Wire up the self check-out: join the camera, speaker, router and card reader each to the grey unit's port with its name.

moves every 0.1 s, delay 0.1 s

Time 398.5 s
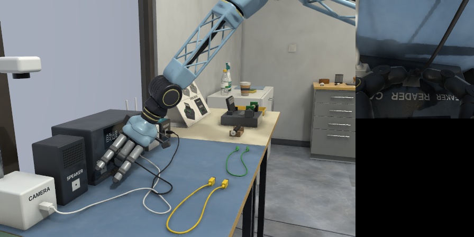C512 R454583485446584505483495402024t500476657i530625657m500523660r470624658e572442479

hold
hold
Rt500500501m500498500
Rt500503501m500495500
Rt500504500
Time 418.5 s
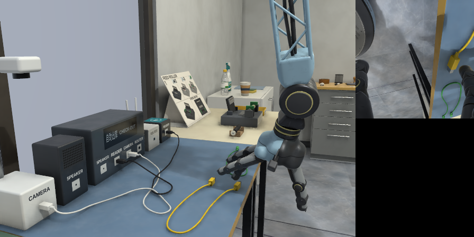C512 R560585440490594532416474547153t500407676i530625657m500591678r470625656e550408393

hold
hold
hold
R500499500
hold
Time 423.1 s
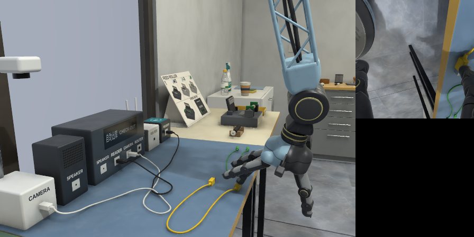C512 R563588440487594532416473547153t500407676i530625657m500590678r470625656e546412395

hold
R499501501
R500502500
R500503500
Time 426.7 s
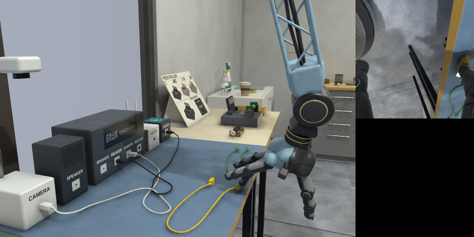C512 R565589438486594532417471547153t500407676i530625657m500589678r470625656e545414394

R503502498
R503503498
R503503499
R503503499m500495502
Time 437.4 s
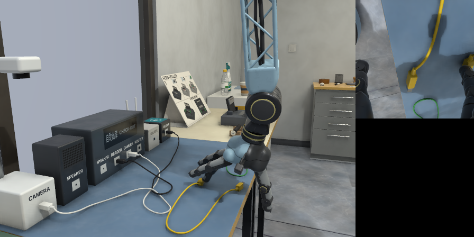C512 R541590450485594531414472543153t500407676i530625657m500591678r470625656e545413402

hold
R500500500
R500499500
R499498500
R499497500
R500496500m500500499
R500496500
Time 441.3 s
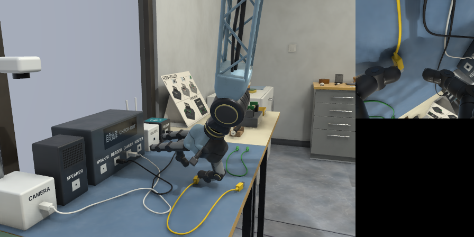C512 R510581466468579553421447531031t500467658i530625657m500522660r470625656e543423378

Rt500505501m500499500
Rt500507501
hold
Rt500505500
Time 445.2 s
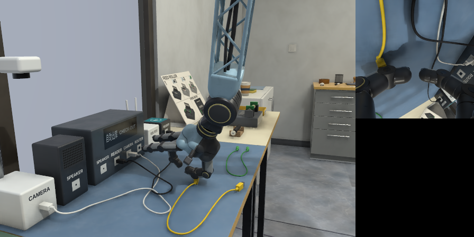C512 R504581468465579550418448525011t500483657i530625657m500517660r470623659e542423384

R505501499
R506501498500500499500t500495502
R506502498499500497500
R504503499498500494500t500495502
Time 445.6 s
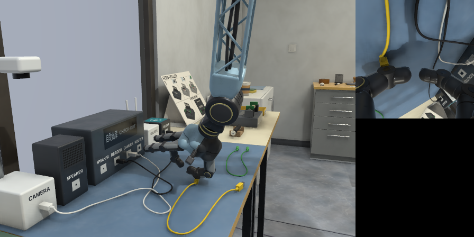C512 R506581468467580550417450525012t500482658i530625657m500517660r470623659e542422384

R504504499498500493500
R503504500498500492500
R503505500497500492500
R502505500497500491500
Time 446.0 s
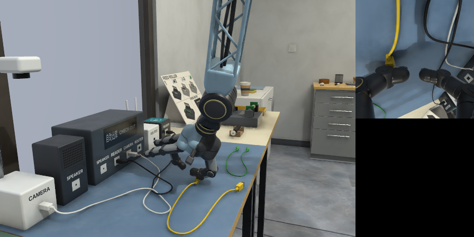C512 R507583467475584547413459526015t500479659i530625657m500517660r470623659e543421385

R502504500497500491500t500501500
R501505499498500491500t500501500
R501506500497500492500t500501500
R502506500497500492500t500501500
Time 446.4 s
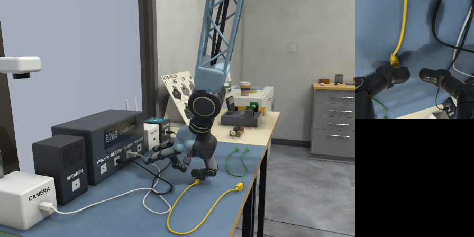C512 R508584467487589544408473528013t500481657i530625657m500517660r470623659e542422387

R502506500497500492500
R502507500498501491500
R501507500498501492500t500497502
R500506500498500495500t500496503
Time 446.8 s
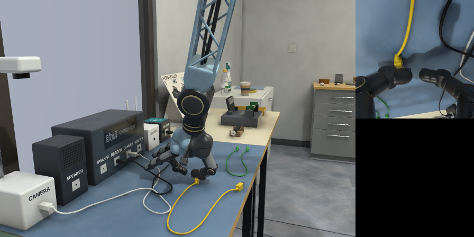C512 R509586467498591541405485529009t500485655i530625657m500517660r470623659e541423389

Rt500494505
hold
Rt500493506
Rt500492506
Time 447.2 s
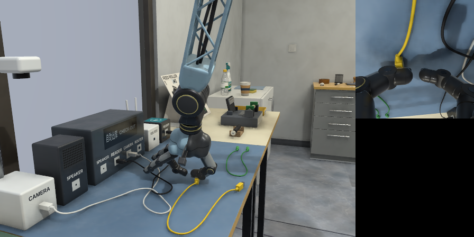C512 R509586467500592539405487529009t500484655i530625657m500517660r470623659e541423390

R501504500t500491507
Rt500491507
R501495500t500486507m500503500
R501479500t500481507m500507500
R501473500t500477506m500510500
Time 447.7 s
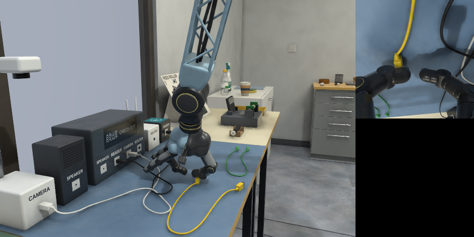C512 R509583467500592539405487529022t500474661i530625657m500519660r470623659e542420390

R500481500t500491499
Rt500501496
Rt500506496
R500500500t500506497
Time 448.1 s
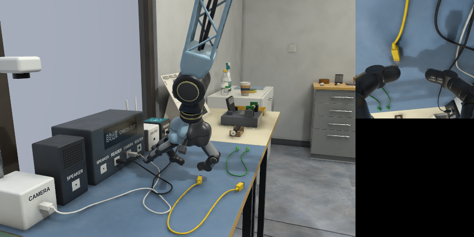C512 R509578467499592539405487529037t500467659i530625657m500527660r470623659e544416389

Rt500503499
R501500500t500500499m500502500
R507500497498500499500t500496500m500504500
R513499495497500498500m500504500
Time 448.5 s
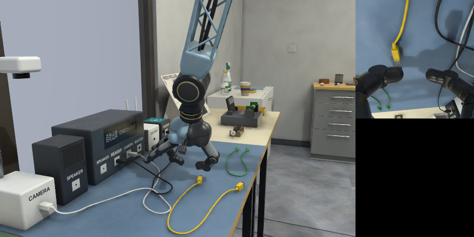C512 R510578466500592539405487529037t500469658i530625657m500529660r470623659e545416390

R511499496497500498500t500497500
hold
hold
hold
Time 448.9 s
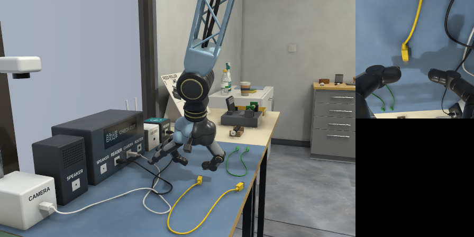C512 R513578465501593536405490529042t500466658i530625657m500531660r470623659e546414392

hold
R508499497498500499500t500498500m500502500
R514499495497500498500t500495503m500505503
R512498496497500498500
Rt500497502
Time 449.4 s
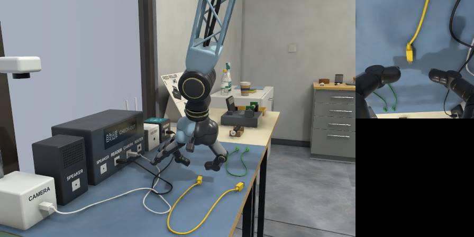C512 R516578464503594534405492529047t500464659i530625657m500534662r470623659e547411395

Rt500498501
hold
hold
hold
R512500495497500498500t500499502m500502502
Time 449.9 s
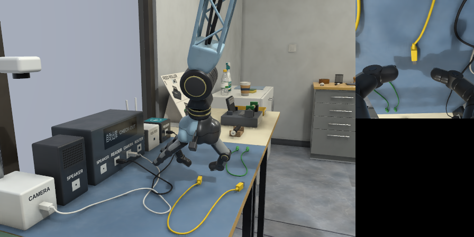C512 R516578464503594533405493529052t500461661i530625657m500536663r470623659e547411395

R523499492494500496500t500495507m500505507
R520498494t500493511m500508511
Rt500491512m500510512
R500500498t500491509m500510508
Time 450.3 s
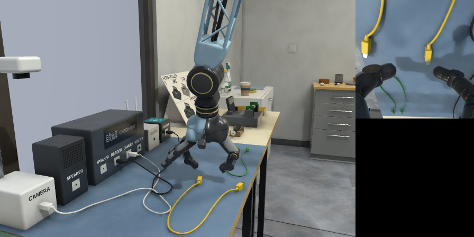C512 R523577462506596529404498529068t500454671i530625657m500545674r470623658e549408400

Rm500506504
Rt500497501
hold
Rt500499499
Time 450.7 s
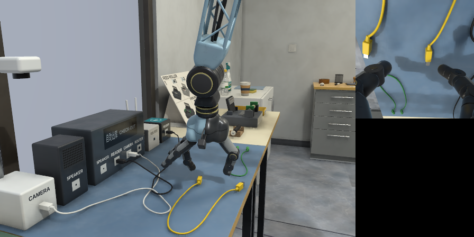C512 R523577461507596528405498530081t500447676i530625657m500551678r470623658e549408400

Rt500499500
R502500499499500500500t500498500m500501500
R511499495497500498500t500494500m500505500
R521498492494500496500t500491500m500508500
R526497490493500496500t500489500m500511500
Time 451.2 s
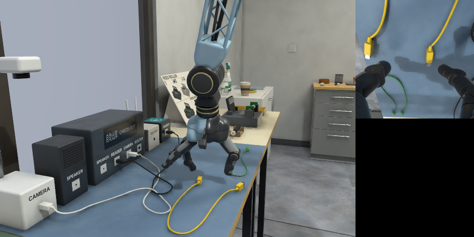C512 R526577460508596526404500530087t500444676i530625657m500554678r470623658e550405403

R526498491493500496500t500488500m500511500
R517499494495500497500t500488500m500512500
Rt500487500m500512500
Rt500488500m500512500
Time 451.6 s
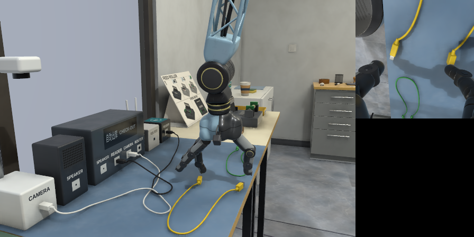C512 R534576457513597519405507529114t500431676i530625657m500568678r470623658e553402409

Rt500488500m500511500
Rt500489500m500511500
Rt500491500
hold
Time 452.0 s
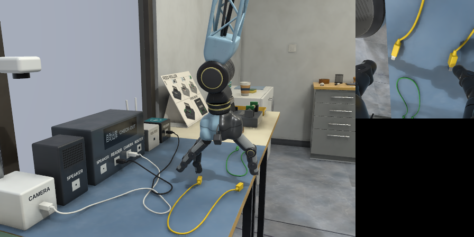C512 R534576457513597518405507529142t500417676i530625657m500582678r470623658e552402410

hold
R501502500500499502500
R503504500501499504500
R504506501502498506500
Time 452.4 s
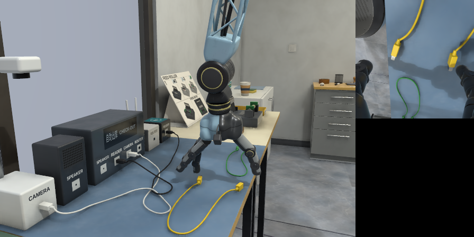C512 R534577457511598518404506528148t500413676i530625657m500585678r470623658e553402410

R505508501502498507500
R505509501502497508500
R505509501502498508500
R503508500502498506500
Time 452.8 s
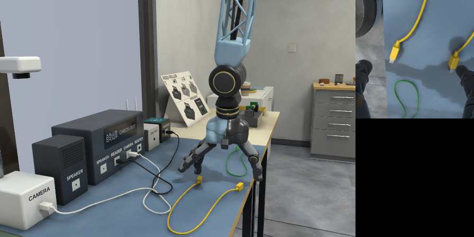C512 R536580457501598521403495525148t500413676i530625657m500584678r470623658e552402413

R503507500501499504500
R501507500
R501506500500500501500
R499505500
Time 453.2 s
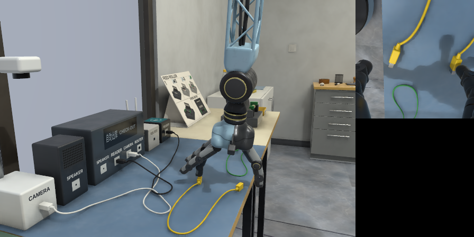C512 R536583458496597523403490524148t500413676i530625657m500584678r470623658e551404415

R500504499
R502502500
R503501499
R503500499
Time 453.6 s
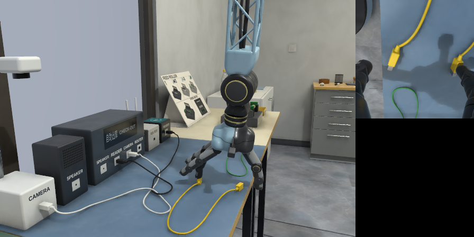C512 R537584457495597523404490524150t500413676i530625657m500586678r470623658e551405415

R503500499m500498500
R504500499m500497500
R504500499m500496501
R504500499m500496501
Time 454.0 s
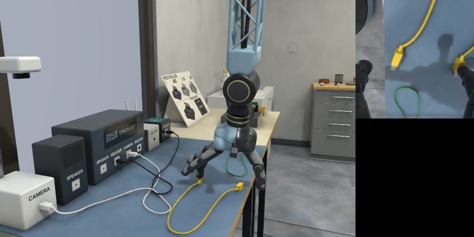C512 R538584457495597523404490524150t500413676i530625657m500586677r470623658e551404415

R504500499m500496501
R504500500
R504501500m500496501
R504502500
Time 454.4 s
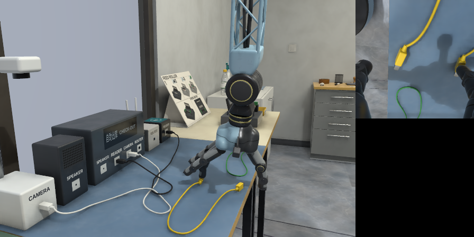C512 R539584457495597523404489524149t500413676i530625657m500585677r470623658e551404415

R504502499m500496502
R504502499m500495502
R503502499
R503503499
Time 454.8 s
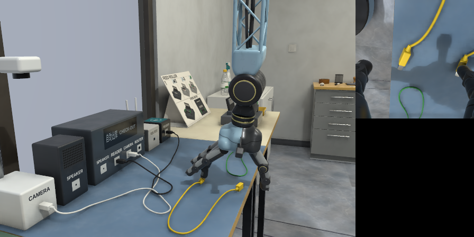C512 R541584456495597523404489524150t500413676i530625657m500586677r470623658e551404416

R503503499m500493503
R503504500
R503505500
Rm500501500
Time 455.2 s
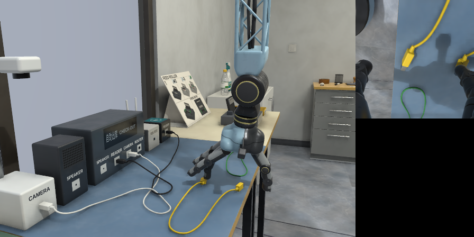C512 R542585456495597523404489524146t500413676i530625657m500582679r470623658e551405416

R502503500
R502503500m500499500
R502504500
R501503500m500498500
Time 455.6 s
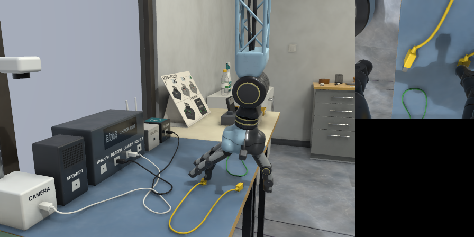C512 R543585456494597523404489524149t500413676i530625657m500585678r470623658e551405416

hold
Rm500496501
hold
hold
R493495501498500493500t500503500m500494501r500501499
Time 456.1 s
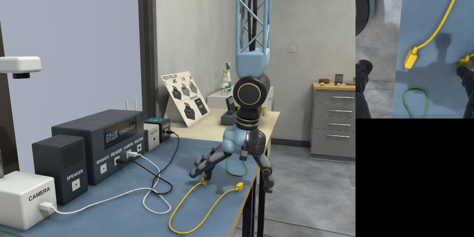C512 R543586456494597523404489524150t500413676i530625657m500586677r470623658e551405416

R485488503497500488500t500507500m500491501
R480486503496500485500t500510500m500488501
R482489502497500486500t500510500m500489500r500502498
R489493502498500491500t500508500m500489500
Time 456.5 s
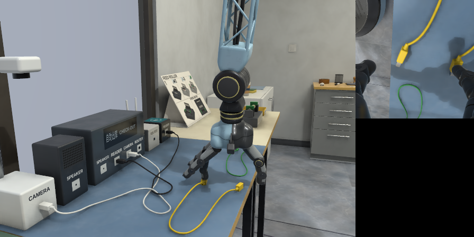C512 R537581457510598519403506524128t500423676i530625657m500574678r470622659e551404412

Rt500506500m500496500
R500500501500500499500t500505499m500495500
Rt500504500m500499500
Rt500500501i500498502m500489501r500502498
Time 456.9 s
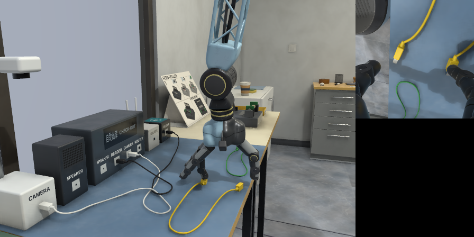C512 R536581457514597518403509524115t500429676i530625657m500567678r470622660e550405411

Rt500509501i500493506m500476500r500498501
Rt500519501i500493506m500464498r500495504
R500500500t500523499i500492506r500493506
Rt500497499i500505496m500519500r500508493
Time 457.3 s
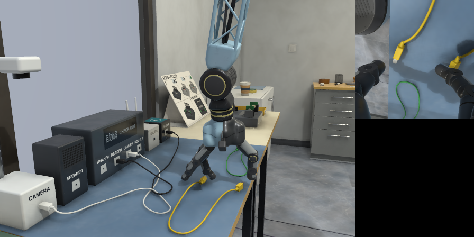C512 R536581457514597518403509524070t500443677i530618663m500536677r470614666e550405411

Rr500511490
Rt500487499r500510492
hold
hold
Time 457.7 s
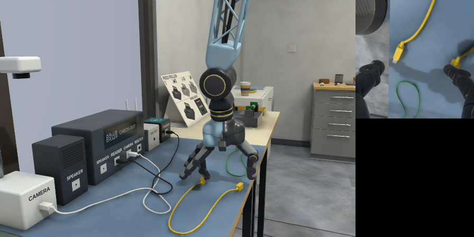C512 R536580457514597518403509524107t500434676i530624657m500564678r470625657e550405411

hold
R500499500t500502500
R501493500t500508500m500497500
R502488500t500511500m500493500
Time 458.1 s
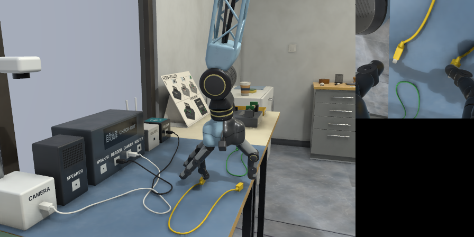C512 R536580457514597518403509524106t500435676i530624657m500564678r470625657e551404410

R502489500t500511500m500490500
Rm500489500
Rm500489500
Rt500504500m500489496
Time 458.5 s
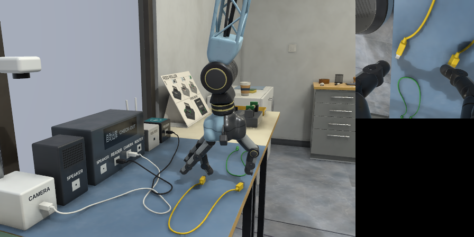C512 R537577457514597518403509524086t500445676i530624657m500554678r470625657e553402410

Rt500505500m500495500
Rt500503500m500496497
Rt500504499
Rt500505497
R500498500500500502500t500505496
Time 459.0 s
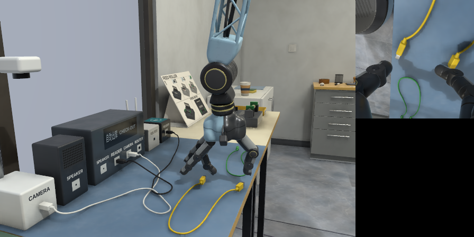C512 R537577457514597518403509524072t500450676i530624657m500544675r470625657e553402410

R500497500501500503500t500503500i500499500m500495499r500498501
Rt500501498i500500499m500499500r500499500
Ri500501499m500501500r500501500
Rm500502500
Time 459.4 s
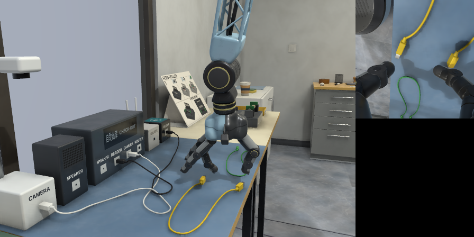C512 R537576457511597519403506524065t500454673i530623658m500542674r470623658e553401410

hold
Rt500500499
R500499499500500501500t500504494m500496494
R500498499500500502500t500503499i500498501m500496499r500499501
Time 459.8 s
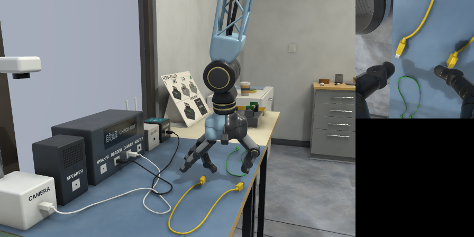C512 R536576457511598519403506524065t500455671i530625657m500543673r470625657e553401410

R501497500500500502500t500505499i500495505m500492499r500494505
Rt500501498i500501500m500501500r500500501
Rt500501500i500501500m500498498r500500501
Rt500502499i500497503m500495497r500496504
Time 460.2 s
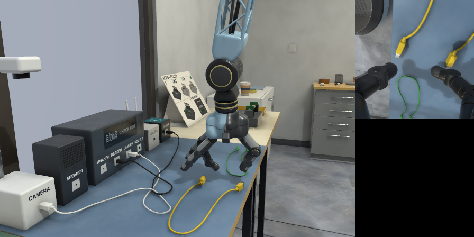C512 R537575457509598519403504524057t500459669i530624658m500538672r470622659e554400410

R500500500t500499499i500501499m500502500r500501499
Rt500498500m500503501
R500501500t500487505m500515506r500504496
R500501499501501501500t500468509i500501499m500530508r500505496
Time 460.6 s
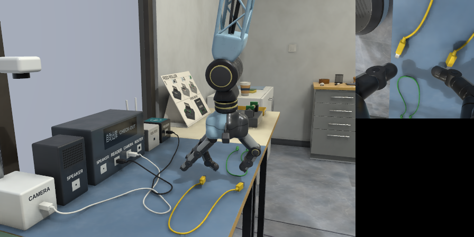C512 R537576457509598519403504524063t500456669i530625657m500542672r470621660e554400410

R501501499501502501500t500458507m500535507
R501501498500502501500t500467503m500533502
R501502498500502501500r500501499
R501503499500502501500t500493499
